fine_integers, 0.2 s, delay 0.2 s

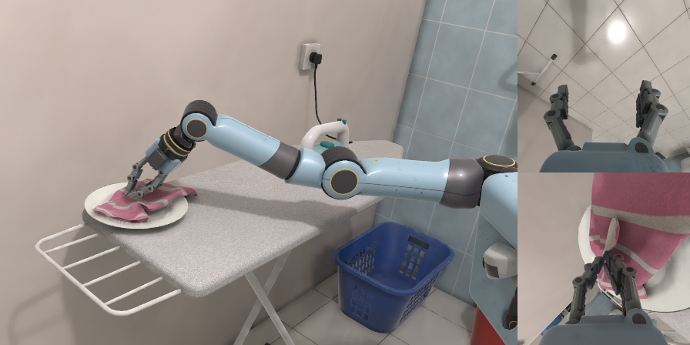R 850 -291 920, 57 -16 -80, -73 36 -59, 3. L 501 241 579, -1 0 -100, 0 100 0, 104. Camera 705 738 1426, -11 -91 -39, -99 7 12
85003,-29122,92006,-14388,22186,-6503,282,50141,24086,57860,1,-31304,-5,10400

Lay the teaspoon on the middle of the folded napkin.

85603,-28684,90975,-14381,22172,-6493,0,50135,24091,57866,1,-31305,-1,10400
